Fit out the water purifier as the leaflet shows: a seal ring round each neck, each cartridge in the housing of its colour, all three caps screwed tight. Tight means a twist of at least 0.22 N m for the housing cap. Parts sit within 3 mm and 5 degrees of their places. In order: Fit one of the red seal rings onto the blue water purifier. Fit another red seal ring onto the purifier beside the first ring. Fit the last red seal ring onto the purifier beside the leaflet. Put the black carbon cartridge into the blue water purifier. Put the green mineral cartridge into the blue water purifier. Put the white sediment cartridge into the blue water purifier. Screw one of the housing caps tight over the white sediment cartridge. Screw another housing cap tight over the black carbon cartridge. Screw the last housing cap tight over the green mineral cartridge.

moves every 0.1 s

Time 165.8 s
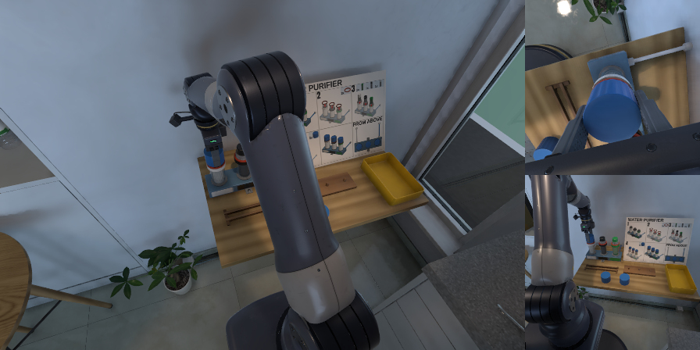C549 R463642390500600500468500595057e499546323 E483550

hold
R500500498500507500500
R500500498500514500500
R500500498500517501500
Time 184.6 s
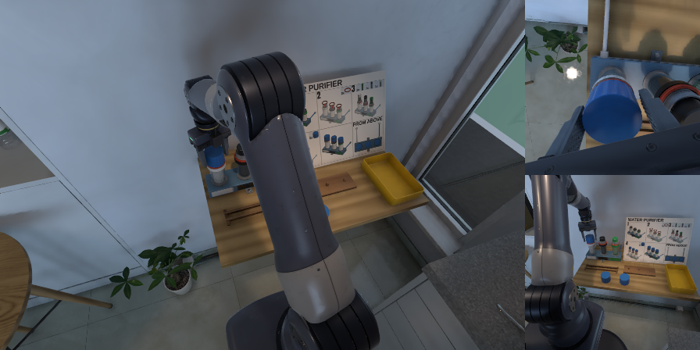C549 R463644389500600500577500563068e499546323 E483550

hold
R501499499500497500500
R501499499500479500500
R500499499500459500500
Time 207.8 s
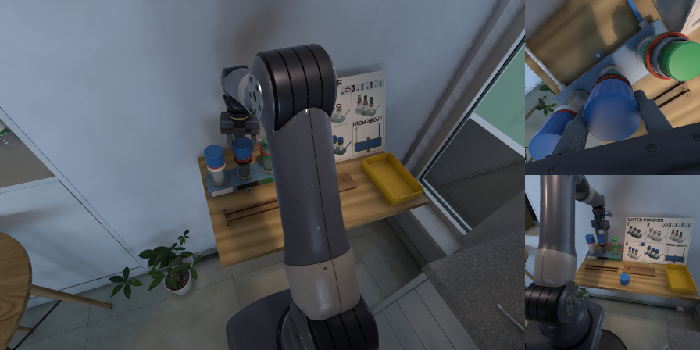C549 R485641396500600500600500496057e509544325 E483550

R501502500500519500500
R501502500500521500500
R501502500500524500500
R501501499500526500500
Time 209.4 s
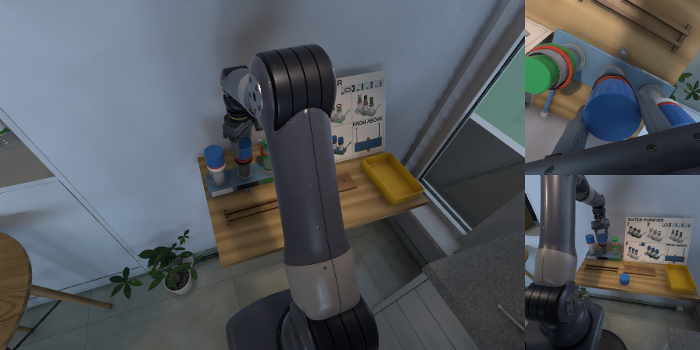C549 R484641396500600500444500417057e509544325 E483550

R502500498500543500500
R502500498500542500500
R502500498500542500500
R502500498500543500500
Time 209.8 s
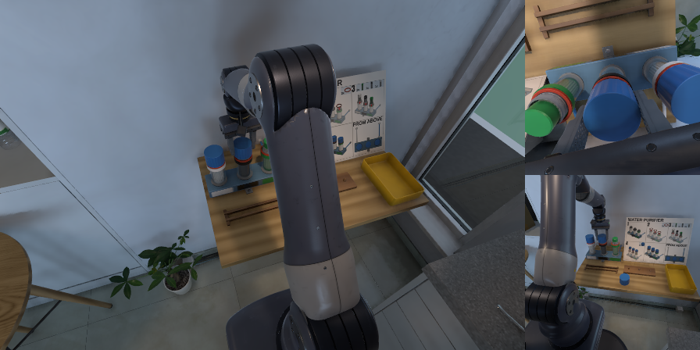C549 R484641397500600500406500467057e509544325 E483550

R502500498500543500500
R501500498500543500500
R501500497500543500500
R501500497500542500500
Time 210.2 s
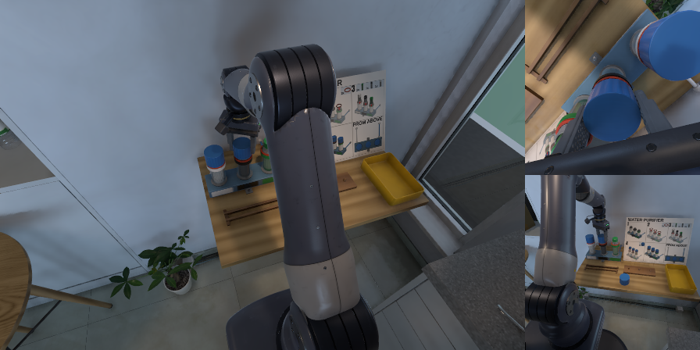C549 R485641397500600500405500531057e509544325 E483550

R501500498500542500500
R501500498500542500500
R500499498500543500500
R500499498500543500500
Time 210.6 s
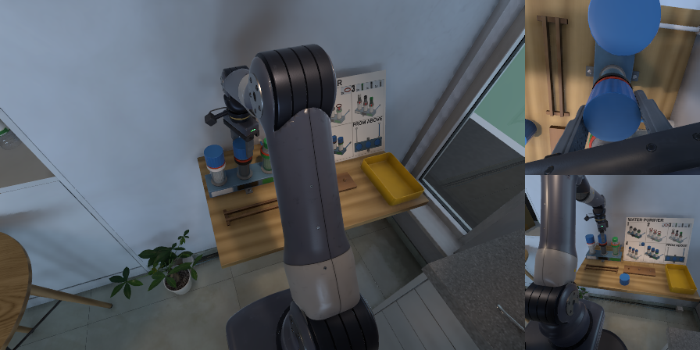C549 R485641397500600500441500581057e509544325 E483550

R500499498500543500500
R500499498500542500500
R500499498500542500500
R500499499500542500500
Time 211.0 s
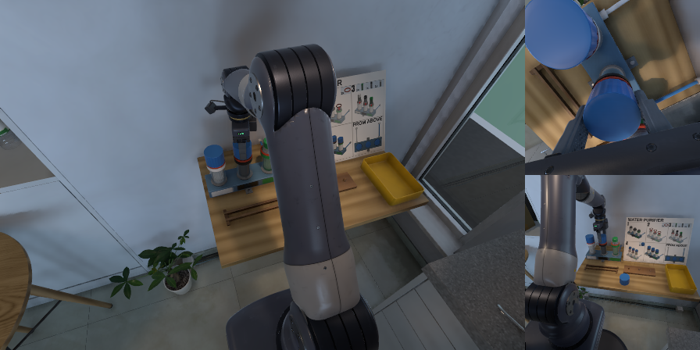C549 R485641396500600500494500600057e509544325 E483550

R500499499500542500500
R500499499500542500500
R500499499500539500500
R500499499500534500500
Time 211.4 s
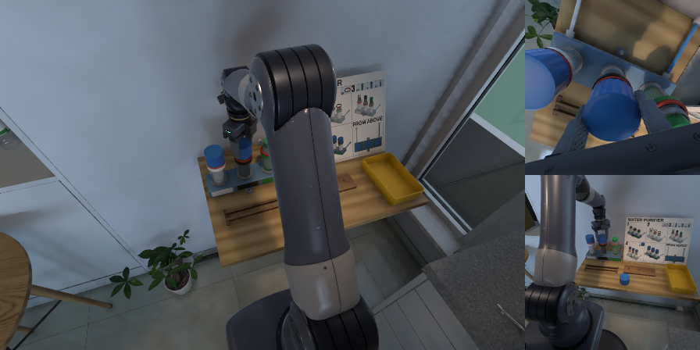C549 R485641396500600500560500580057e509544325 E483550

R500499499500527500500
R500499499500521500500
R500499500500517500500
R500499500500513500500
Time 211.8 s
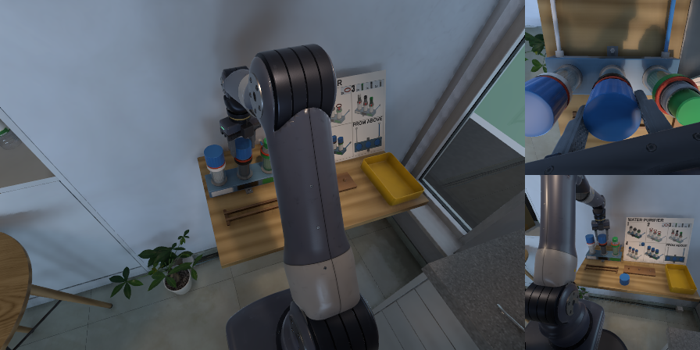C549 R485641396500600500582500557057e509544325 E483550

R500499500500507500500
hold
hold
R500499500500500500514
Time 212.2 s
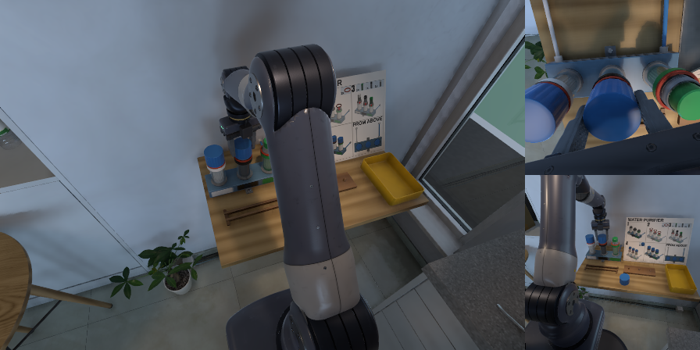C549 R485641396500600500587500549057e509544325 E483550

R500499500500500500513
R501499499
hold
R501499499500496500500
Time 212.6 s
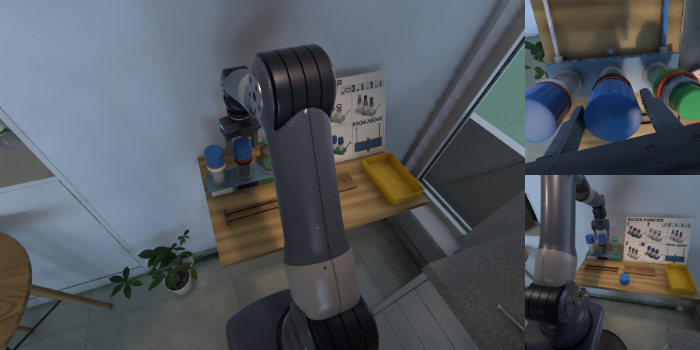C549 R485641396500600500587500549070e509544325 E483550

R501499499500478500500
R501500499500459500500
R501500499500450500500
R501499499500449501500
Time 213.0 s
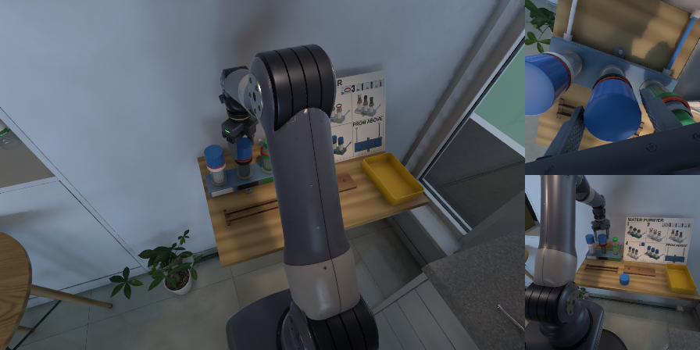C549 R485641396500600500552500586070e509544325 E483550

R501499499500448501500
R501499499500449500500
R500499499501449500500
R500499500500450500500
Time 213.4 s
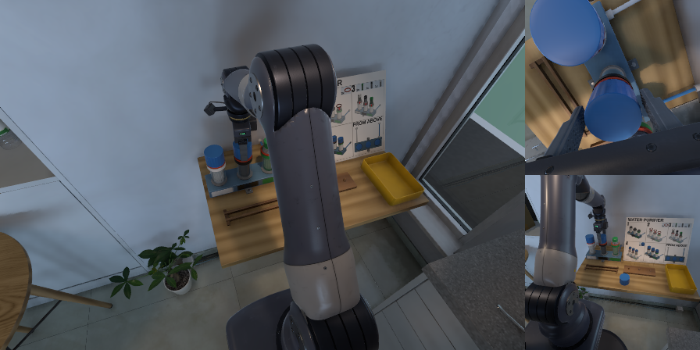C549 R485641396500600500476500597070e509544325 E483550

R501499499500449500500
R501500499500449500500
R501499499500449500500
R501499499500448500500
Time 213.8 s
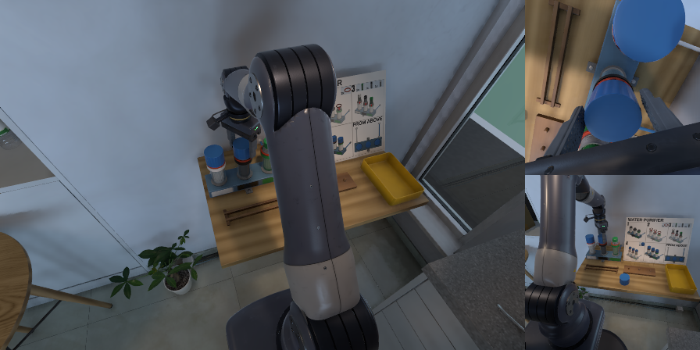C549 R485641396500600500415500552070e509544325 E483550

R501499499500449500500
R501500500500449500500
R500500500500449500500
R500499499500448500500
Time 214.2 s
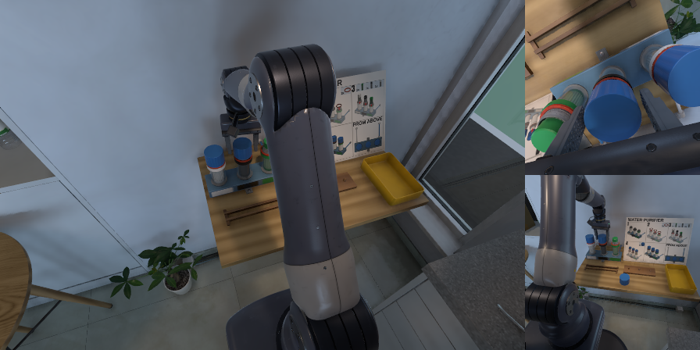C549 R485641396500600500403500476070e509544325 E483550

R501499499500449500500
R501499499500449500500
R501500499500449500500
R501499499500448500500
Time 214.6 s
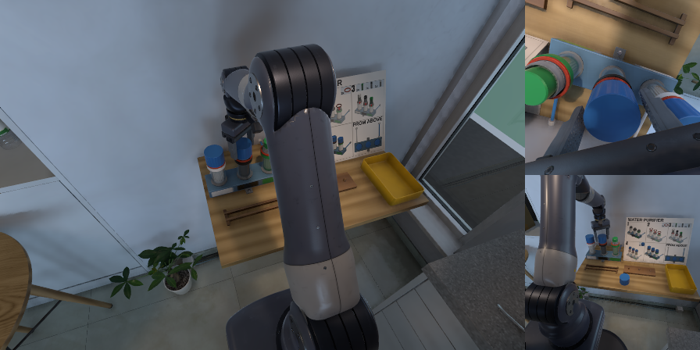C549 R484641396500600500447500415070e509544325 E483550

R501499499500449500500
R501499500500450500500
R501499500500449500500
R501499499500448500500
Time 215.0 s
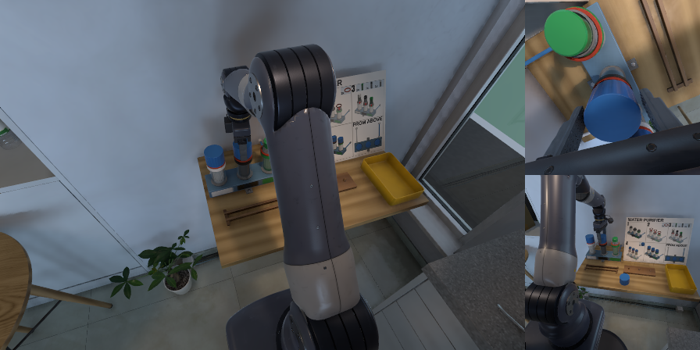C549 R485641396500600500522500403070e509544325 E483550

R500499499500449500500
R500499499500449501500
R501500499500448501500
R501500499501448500500
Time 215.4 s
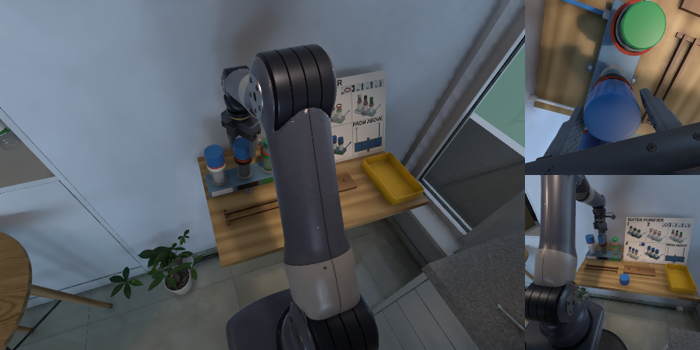C549 R485641396500600500585500447070e509544325 E483550

R501499499501449500500
R501499499500453500500
R501499499500470500500
hold
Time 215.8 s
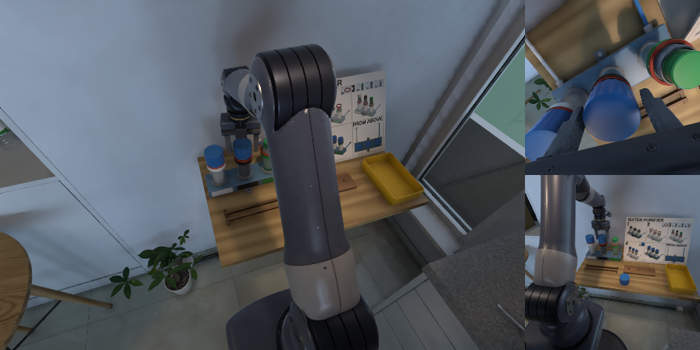C549 R485641396500600500600500506070e509544325 E483550

hold
hold
R501499500500500500496
hold
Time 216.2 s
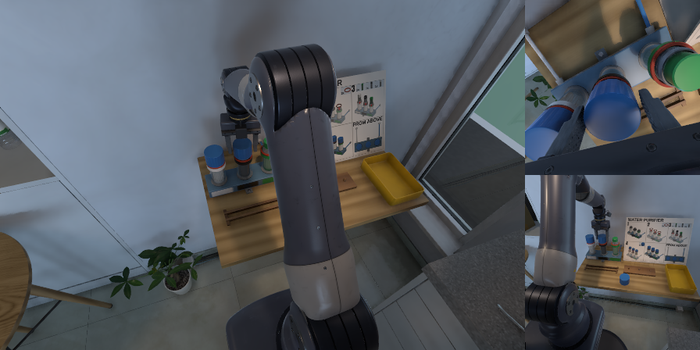C549 R485641396500600500600500510066e509544325 E483550

R501500499500500500496
R501500499500500500496
R501499499500500500496
R500499499500500500496
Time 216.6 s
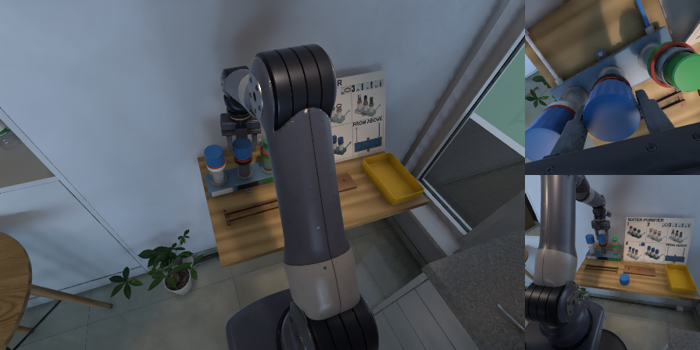C549 R485641396500600500600500510059e509544325 E483550

R500499499500500500496
R501499499500500500496
hold
R501499499500500500496
R501499499500504500500
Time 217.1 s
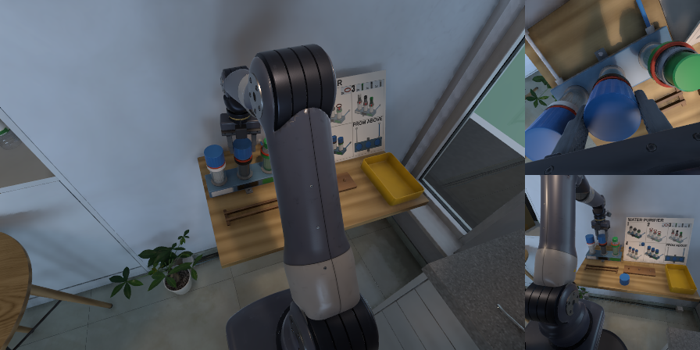C549 R485641396500600500600500509058e509544325 E483550

R501500499500512500500
R501501499500521500500
R501501499500529500500
R501501499500537500500
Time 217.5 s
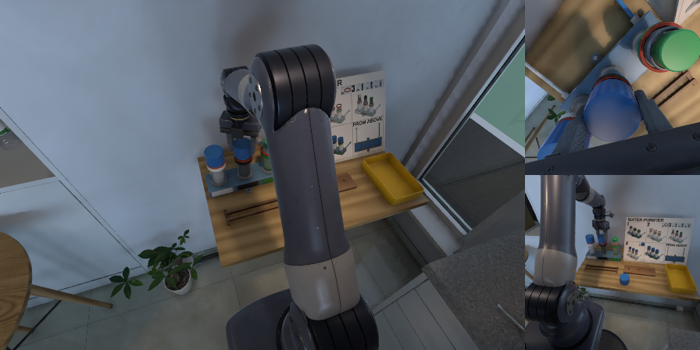C549 R485641396500600500596500473058e509544325 E483550

R501501499500544500500
R501500499500547500500
R501500499500548500500
R501500499500549500500
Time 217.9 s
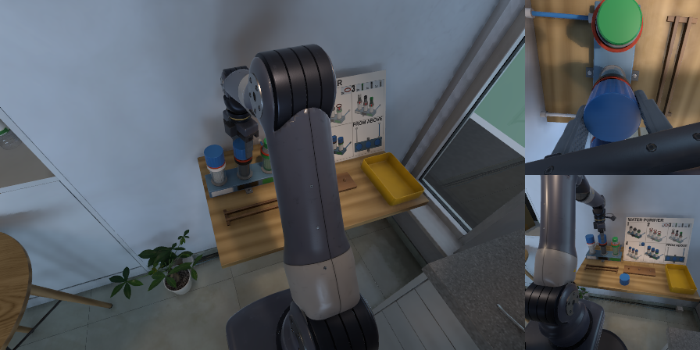C549 R484641396500600500562500422058e509544325 E483550

R502500499500548500500
R502500499500548500500
R502500499500548500500
R502500499500549500500
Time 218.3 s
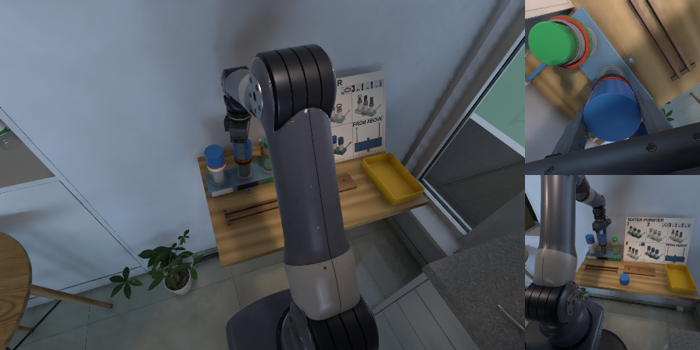C549 R485641396500600500484500401058e509544325 E483550

R501500499500548500500
R501500499500548500500
R501500499500548500500
R502500498500548500500
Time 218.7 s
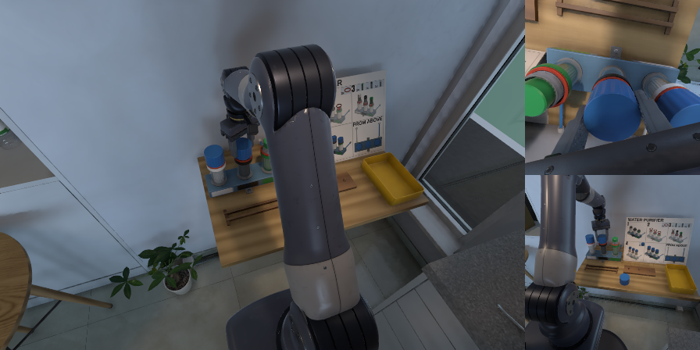C549 R484641397500600500428500431058e509544325 E483550

R501500498500548500500
R501499498500548500500
R501499498500548500500
R501499498500548500500
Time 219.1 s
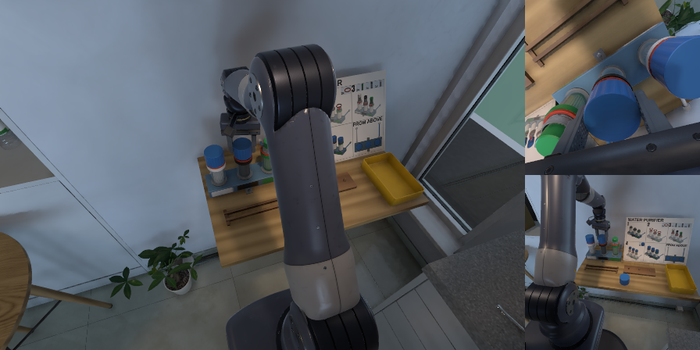C549 R485642396500600500400500507058e509544325 E483550

R501499498500549500500
R501499498500548500500
R501499498500548500500
R501499498500548500500
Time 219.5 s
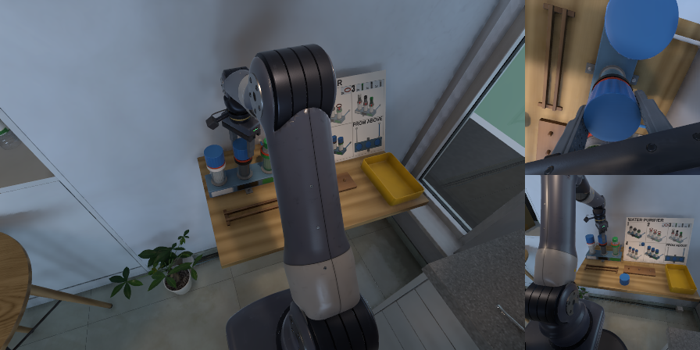C549 R485642396500600500431500572058e509544325 E483550

R501499498500549500500
R501499498500548500500
R501499499500549500500
R501498499500549500500
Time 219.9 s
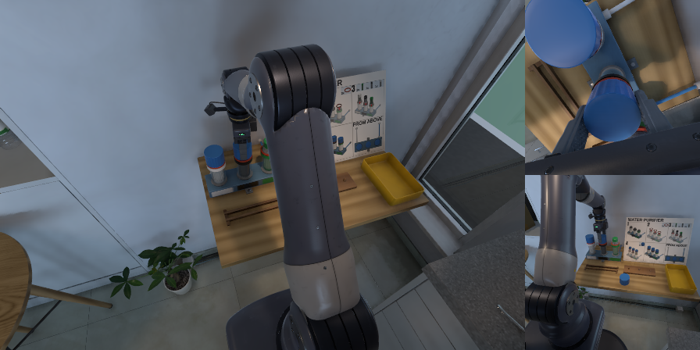C549 R485642396500600500498500600058e509544325 E483550

R501498499500549500500
R501498499500548500500
R501498499500548501500
R501498499500542501500
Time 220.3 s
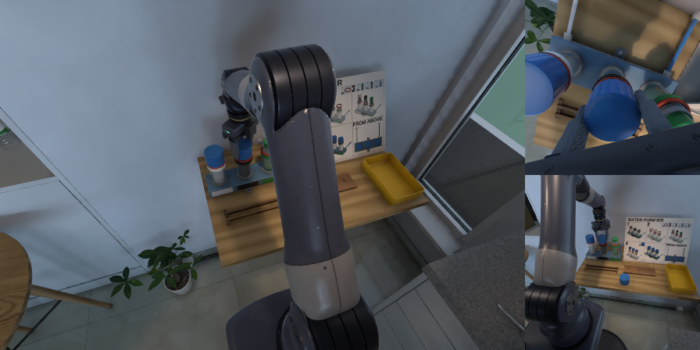C549 R485642396500600500564500576058e509544325 E483550

R501498499500532500500
R501498499500523500500
R501499499500517500500
R501499499500511500500
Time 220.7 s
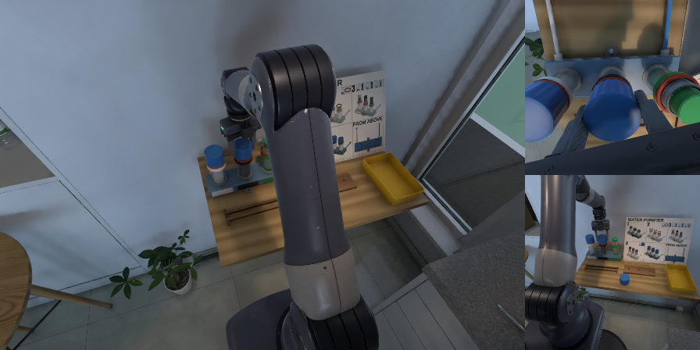C549 R485642396500600500586500551058e509544325 E483550

hold
hold
R501499499500500500514
R501499499500500500512
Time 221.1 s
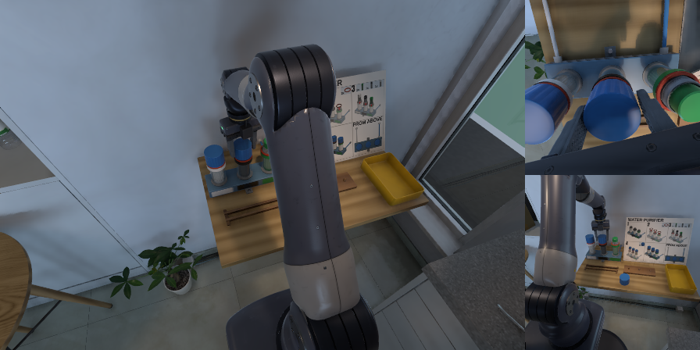C549 R485642396500600500587500550063e509544325 E483550

hold
hold
R500499499500496500500
R500500499500478500500
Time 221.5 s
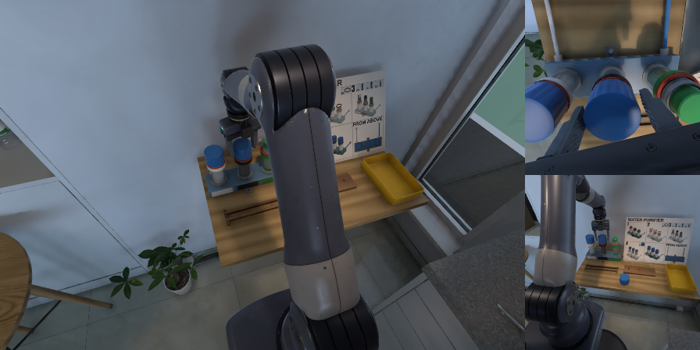C549 R485642396500600500583500556070e509544325 E483550

R501500499500459500500
R501499499500451500500
R501499499500449501500
R501499499500449501500
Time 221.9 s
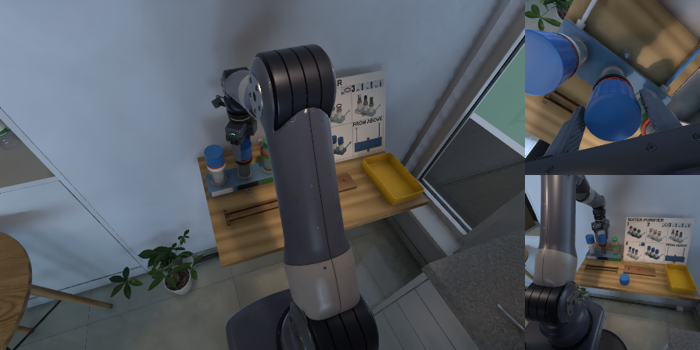C549 R485642396499600500524500597070e509544325 E483550

R501499499500449500500
R500499500500448500500
R500500500500448500500
R501500499500449500500
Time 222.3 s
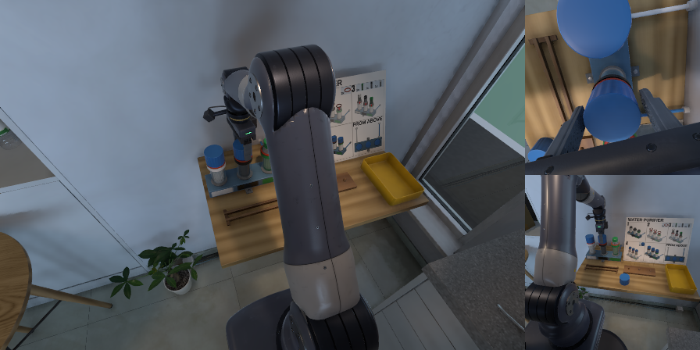C549 R485642396500600500448500586070e509544325 E483550

R501499499500449500500
R501499499500449500500
R501499499500448500500
R501499499500449500500
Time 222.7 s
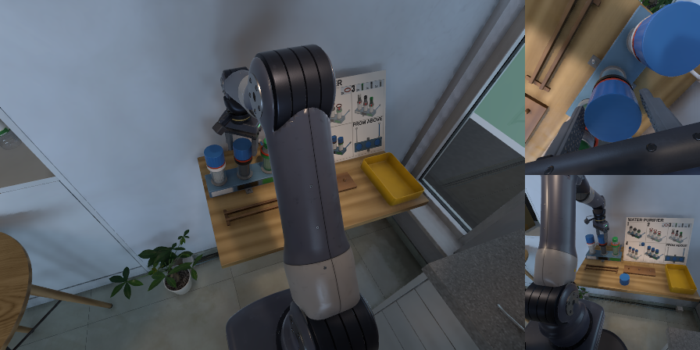C549 R485642396500600500403500525070e509544325 E483550

R501499499500449500500
R501499499500448501500
R500500499500449501500
R500500500500449500500
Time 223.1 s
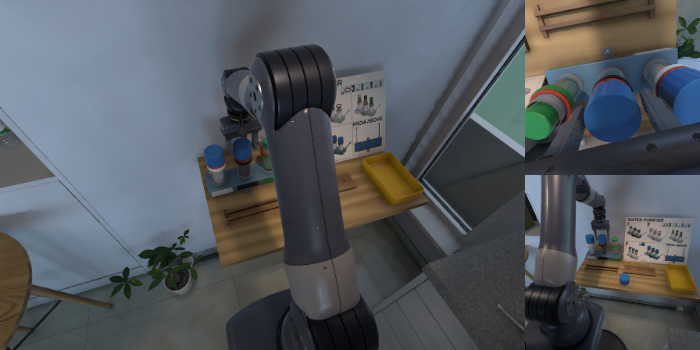C549 R485642396500600500409499458070e509544325 E483550

R501499500501448500500
R501499499501449500500
R501499499500449500500
R500499499500449500500
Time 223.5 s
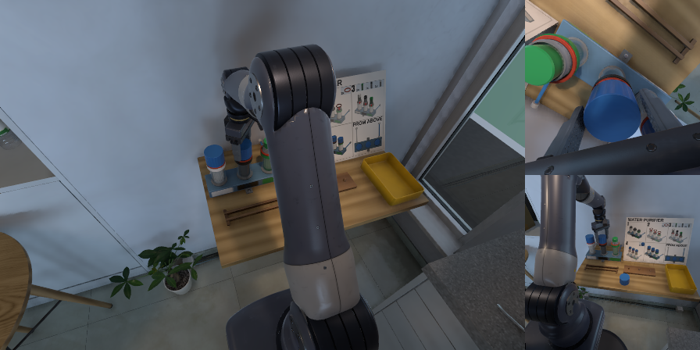C549 R484642396500600500475500403070e509544325 E483550

R501499499500449500500
R501499499500449500500
R501499499500449500500
R501500499501448500500
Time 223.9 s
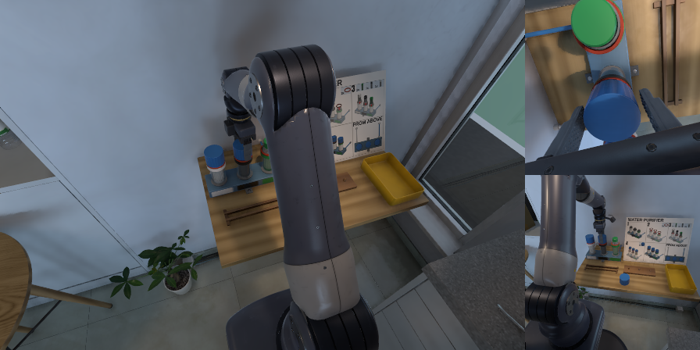C549 R485642396500600500542500409070e509544325 E483550

R501499499501449500500
R500499499500450500500
R500499500500450500500
R501500500500449500500
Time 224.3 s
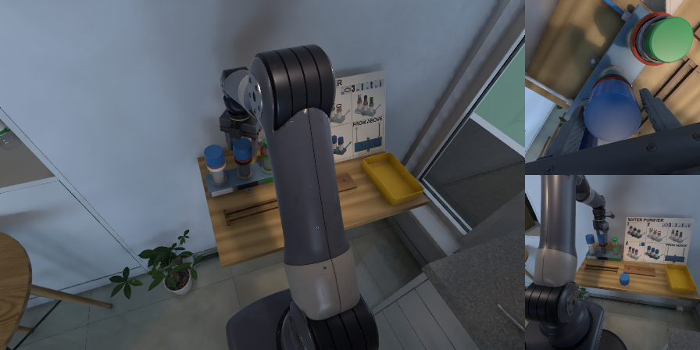C549 R485642396500600500597500474070e509544325 E483550

R501499499500453500500
R501499499500470500500
hold
hold
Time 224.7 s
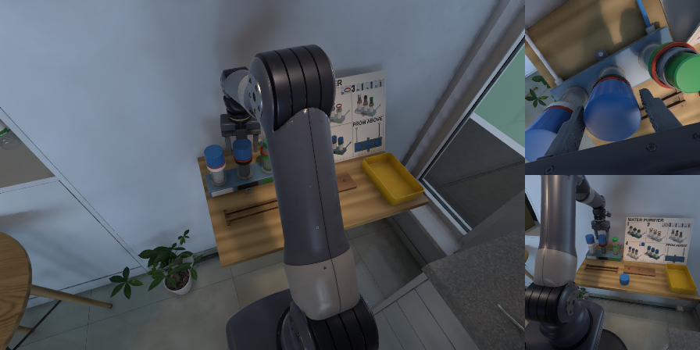C549 R485642396500600500600500510070e509544325 E483550

hold
R501499499500500500496
hold
hold
R500500499500500501496
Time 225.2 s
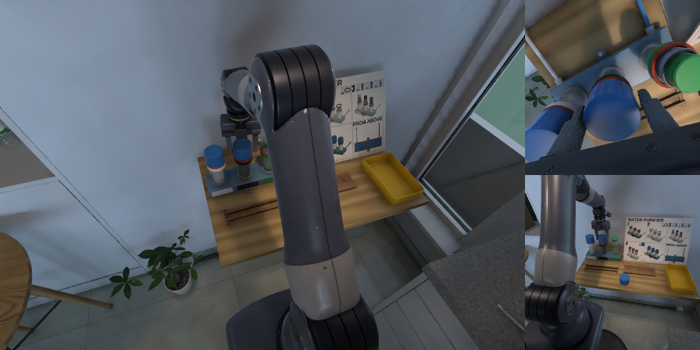C549 R485642396500600500599500510066e509544325 E483550

hold
R501499499500500500496
hold
R501499499500500500496
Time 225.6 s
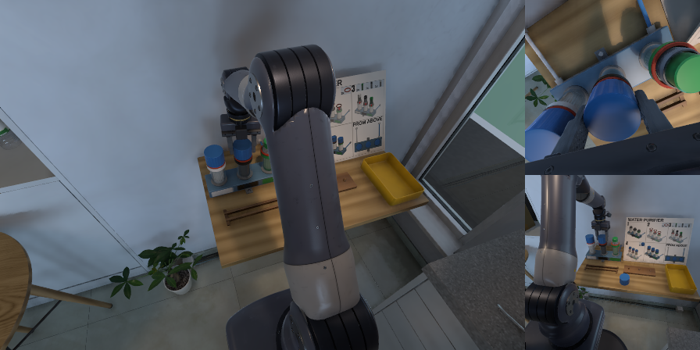C549 R485642396500600500599500510058e509544325 E483550

hold
hold
R501499499500504500500
R501500499500512500500
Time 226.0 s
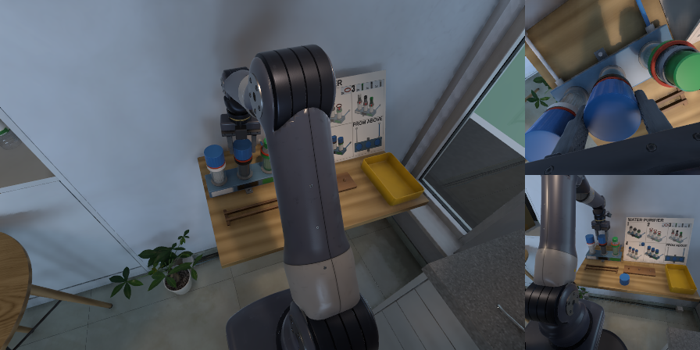C549 R485642396500600500600500508058e509544325 E483550

R501500499500521500500
R501500499500529500500
R501500499500536500500
R501500499500544500500
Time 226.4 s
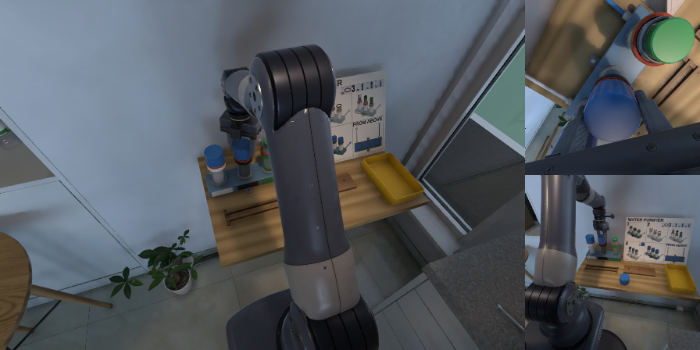C549 R485642396500600500591500458058e509544325 E483550

R501500499500547500500
R501500499500548500500
R501500499500549500500
R501500499500549500500
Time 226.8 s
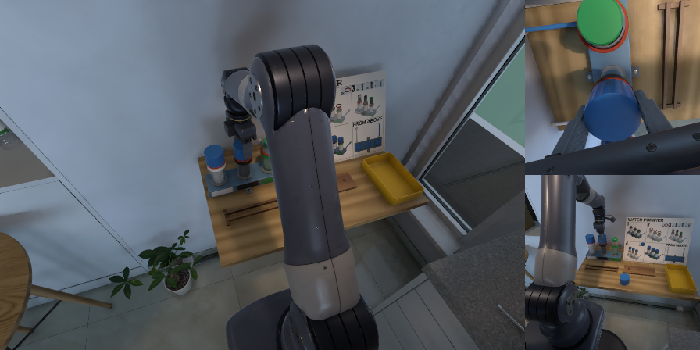C549 R484642396500600500539500408058e509544325 E483550

R501500499500548500500
R501500499500548500500
R502500499500548500500
R501500499500549500500
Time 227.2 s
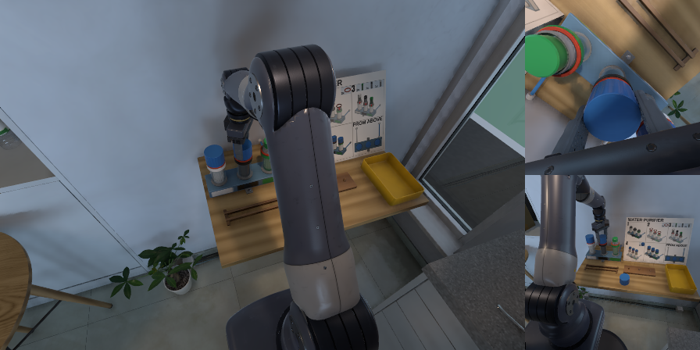C549 R484642396500600500467500406058e509544325 E483550

R501500499500549500500
R501499499500548500500
R501499499499549500500
R501499499499549500500
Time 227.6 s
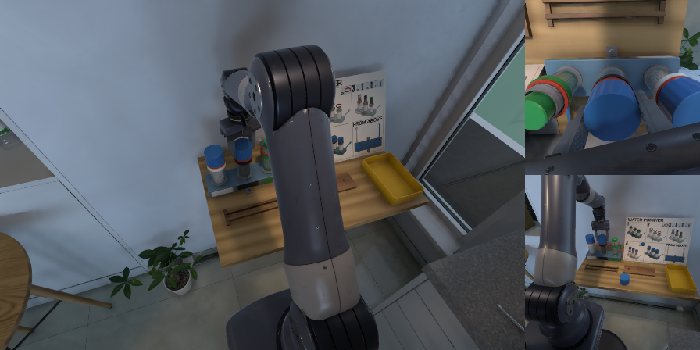C549 R484642397500600500412500453058e509544325 E483550

R501499499500548500500
R501499499500548500500
R501499498500549500500
R501499498500548500500
